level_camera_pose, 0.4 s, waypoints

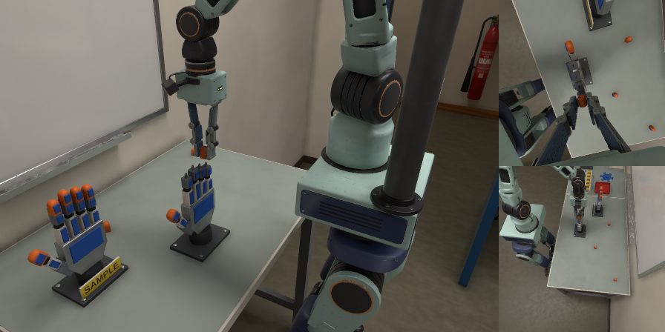R -101 394 799, 0 100 0, -88 0 48, 21. Base. Camera 644, 0 48 88, 100 -1 0
R475598450500600500412500548021 B500500500

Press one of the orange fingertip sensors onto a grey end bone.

R475599450500600500412500548000
